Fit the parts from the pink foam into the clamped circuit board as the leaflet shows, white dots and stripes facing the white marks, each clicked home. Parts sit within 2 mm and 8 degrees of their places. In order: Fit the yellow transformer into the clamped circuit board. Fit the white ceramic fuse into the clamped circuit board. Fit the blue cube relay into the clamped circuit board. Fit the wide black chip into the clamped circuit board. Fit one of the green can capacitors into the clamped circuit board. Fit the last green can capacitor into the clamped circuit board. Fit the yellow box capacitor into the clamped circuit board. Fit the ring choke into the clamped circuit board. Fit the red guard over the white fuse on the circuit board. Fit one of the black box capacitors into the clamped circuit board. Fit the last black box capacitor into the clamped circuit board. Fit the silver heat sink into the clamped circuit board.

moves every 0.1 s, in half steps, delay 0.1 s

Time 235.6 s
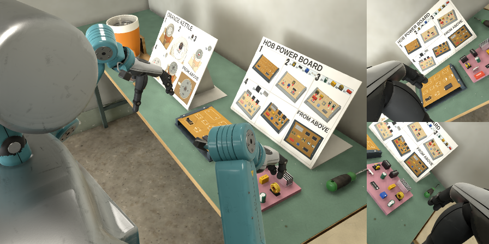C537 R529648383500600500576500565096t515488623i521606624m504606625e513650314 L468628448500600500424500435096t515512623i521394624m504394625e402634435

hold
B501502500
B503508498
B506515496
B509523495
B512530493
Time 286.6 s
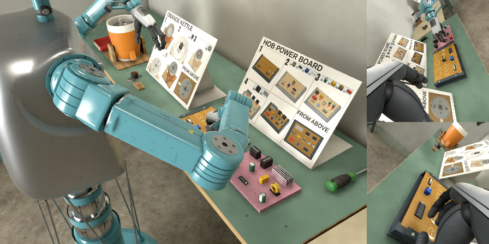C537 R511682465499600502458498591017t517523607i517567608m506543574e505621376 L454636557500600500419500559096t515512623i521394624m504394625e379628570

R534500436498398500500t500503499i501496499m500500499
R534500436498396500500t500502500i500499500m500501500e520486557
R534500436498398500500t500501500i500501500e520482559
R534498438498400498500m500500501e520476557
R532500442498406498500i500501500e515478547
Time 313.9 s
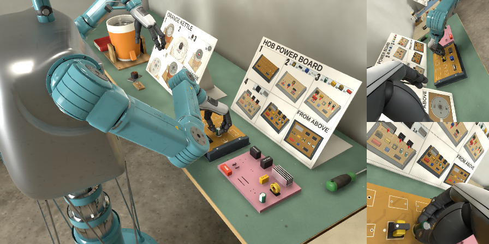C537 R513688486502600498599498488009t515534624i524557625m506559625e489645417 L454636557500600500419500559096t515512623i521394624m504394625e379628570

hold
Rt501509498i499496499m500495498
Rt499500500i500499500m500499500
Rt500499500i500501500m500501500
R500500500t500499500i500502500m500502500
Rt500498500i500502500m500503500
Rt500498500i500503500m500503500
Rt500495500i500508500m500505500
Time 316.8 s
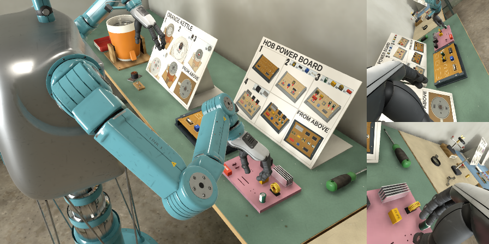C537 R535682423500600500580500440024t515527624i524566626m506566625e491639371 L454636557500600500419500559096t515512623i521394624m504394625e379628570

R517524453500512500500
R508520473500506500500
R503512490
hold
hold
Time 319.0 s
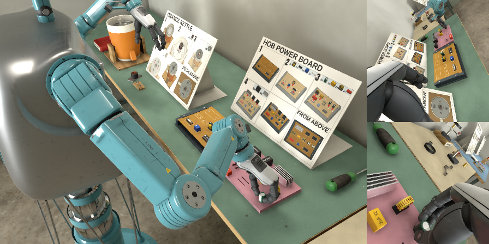C537 R539693414500600500575500433014t515532624i524560626m506561625e487640366 L454636557500600500419500559096t515512623i521394624m504394625e379628570

Rt501505498i499497498m500498498
Rt501513496i498495497m500495497
Rt502519493i498493496m499493496
Rt502517494
Ri498491497
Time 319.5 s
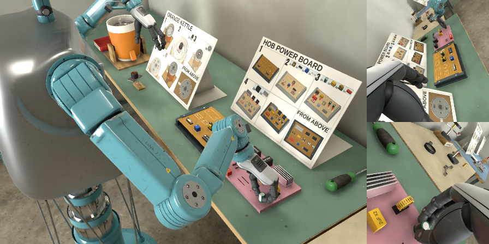C537 R539693414500600500575500433010t515534624i524558625m506559625e487640366 L454636557500600500419500559096t515512623i521394624m504394625e379628570

Rm500492496
Rt501515495
hold
R500492500e506492498
R500480500
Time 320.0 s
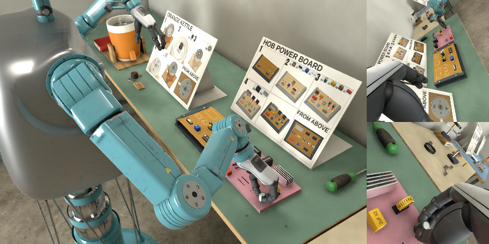C537 R539693414500600500575500433009t515534623i524558625m506559625e487640366 L454636557500600500419500559096t515512623i521394624m504394625e379628570

R498456504500496500500
R497430512500492500500
R490428529500480500500
R481452551500464500500
R473478576498446500500
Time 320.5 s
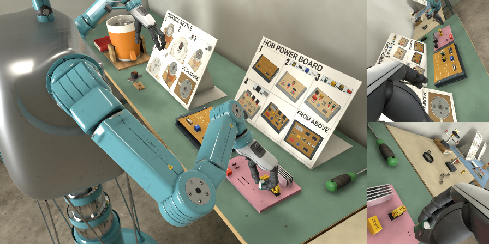C537 R538680417500600500579500439009t515534623i524558625m506559625e490636365 L454636557500600500419500559096t515512623i521394624m504394625e379628570

R466494598498430500500e513500523
R461500613500422502500e516500527
R459500617502420502500e516502531
R459500617502418500500
R459500617502418500500
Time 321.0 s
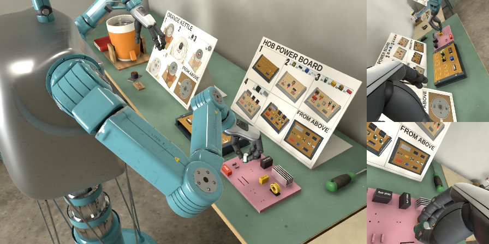C537 R529677443500600499600500496009t515534623i524558625m506559625e493636372 L454636557500600500419500559096t515512623i521394624m504394625e379628570

R459500615500420500500
R461500609500424500500
R468502592502434502500
R476506570502450502500e514492531
R485516545502466502500
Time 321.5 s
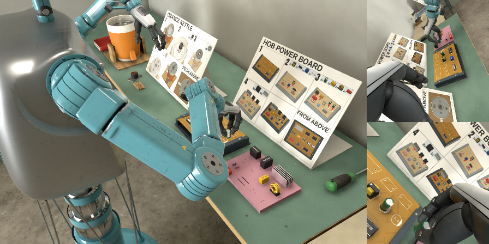C537 R519677471501600499579500561009t515534623i524558625m506559625e497637384 L454636557500600500419500559096t515512623i521394624m504394625e379628570

R492528525502482500500
R497534508
R498530502
R500520500
R500510500
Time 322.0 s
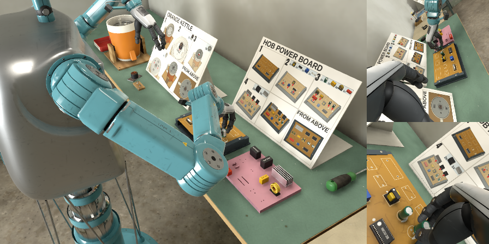C537 R517684478501600500568500573009t515534623i524557625m506559625e497638387 L454636557500600500419500559096t515512623i521394624m504394625e379628570

hold
hold
hold
R502502500500494502500
R502504502500490502500
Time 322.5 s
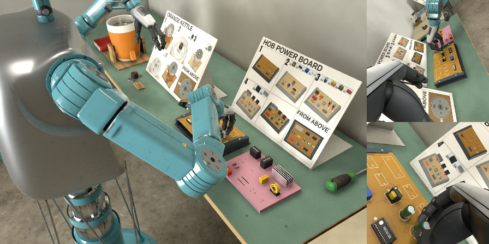C537 R517685478501600500568500573009t515534623i524557625m506559625e497638386 L454636557500600500419500559096t515512623i521394624m504394625e379628570

R502506502500492500500
R502506500
R502506500
hold
hold
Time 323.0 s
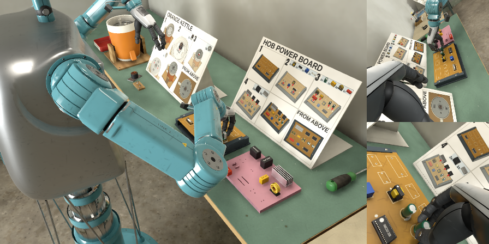C537 R518686478500600500565500576009t515534623i524557625m506559625e497638386 L454636557500600500419500559096t515512623i521394624m504394625e379628570

R500502500
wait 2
R500504500t500515495i499492497
R500506500
R500510500
R500512500
R500514500
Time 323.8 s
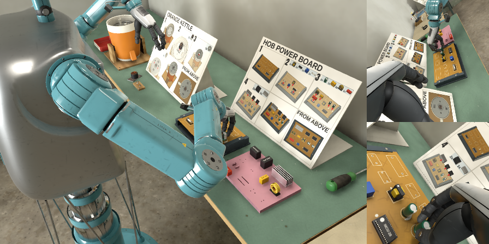C537 R518687478501600500565500576008t515534623i524557625m506559625e497638386 L454636557500600500419500559096t515512623i521394624m504394625e379628570

R500514500
R500516498
R500514500
hold
hold
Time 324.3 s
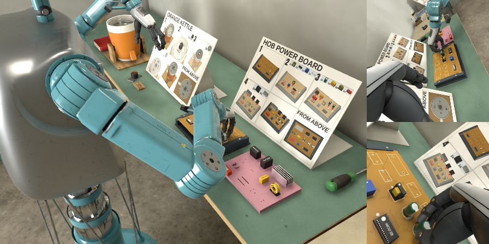C537 R518688478501600500565499576008t515534623i524556625m506559624e496639386 L454636557500600500419500559096t515512623i521394624m504394625e379628570

R500508498
R500502498
R500500498
R500496500
hold
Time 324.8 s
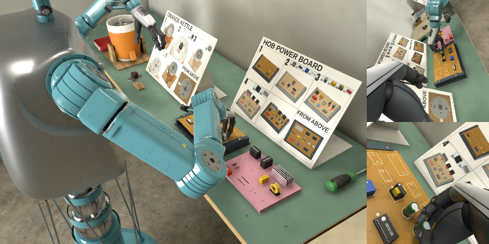C537 R518688478500600500565500576009t515534623i524557625m506559625e497639386 L454636557500600500419500559096t515512623i521394624m504394625e379628570

hold
Rt501512496i498495498m500494497
Rt500504499i499498499m500498499
Rt500499500i500501500m500501500
R500498500t500499500m500501500
Rt500498500i500501500m500502500
Rt500498500i500502500m500502500
Rt500495500i500506500m500505500
Ri500507500
Rt500497500
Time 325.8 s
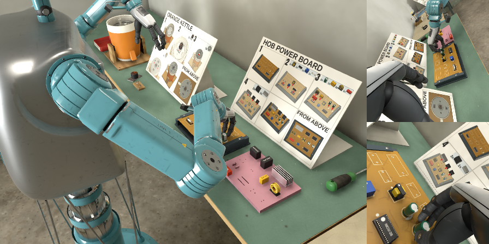C537 R518688478500600500565500576017t515530624i525561625m506563625e497639386 L454636557500600500419500559096t515512623i521394624m504394625e379628570

Ri499502500
Ri499501500
hold
hold
R500486500t500501500i500498500m500498500
R502474496500498500500t501502500i500499500m500499500
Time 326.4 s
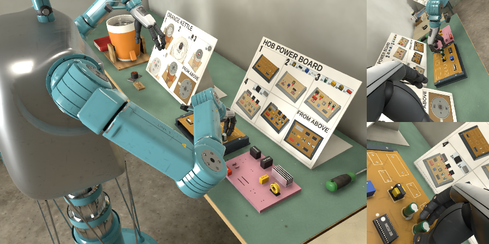C537 R518688478500600500565500576024t515527624i524566625m506566625e497639386 L454636557500600500419500559096t515512623i521394624m504394625e379628570

R511468481500486500500t501508499i500497499m500497499
R522472461500472500500t500499500i500501500m500500501
R538484433500450500500t500505499i500497499m500497499
R547496415498434502500t500498501i500500501m500500501
R552498409500432502500t500502500i500500501m500498499e516422433
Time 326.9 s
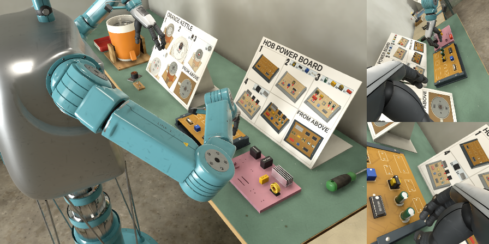C537 R523681468501600499542500591017t515532623i524564624m506563625e500631377 L454636557500600500419500559096t515512623i521394624m504394625e379628570

R551496415500436502500t501508498i499497499m500496498
R551498417500438500500t500498500i501500500m500501500
R551502415500436500500t500496501i500501500
R551504413500434502500
R545512421500436502500
